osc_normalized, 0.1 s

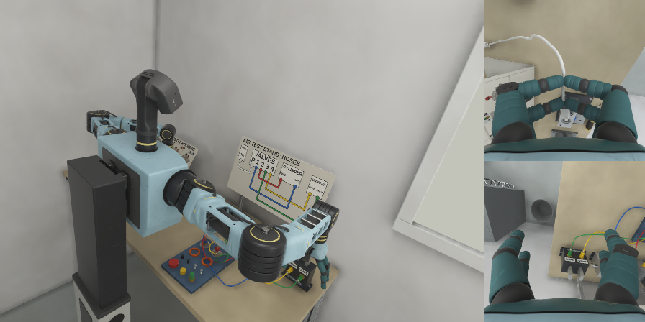R 323 -507 218, -1 0 -100, -21 98 0, 112, tips 19 -66 131, 19 66 131, -19 66 131, -19 -66 131. L 347 314 198, 0 0 -100, -98 -20 0, 0, tips 19 6 111, 19 -8 110, -19 -7 110, -19 7 110. Base. Camera -380 -732 856, 72 57 -39, 66 -73 15

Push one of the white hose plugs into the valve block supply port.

[0.000, 0.000, 0.000, 0.000, 0.000, 0.000, -0.99, 0.000, 0.000, 0.000, 0.000, 0.000, 0.000, 0.000, 0.000, 0.000, 0.000, 0.000, 0.000, 0.007, -0.002, 0.050, 0.006, -0.006, -0.107, 1.00, 0.000, 0.000, 0.000, 0.000, 0.000, 0.000, 0.000, 0.000, 0.000, 0.000, 0.000, 0.000, 0.000, 0.000, 0.000]
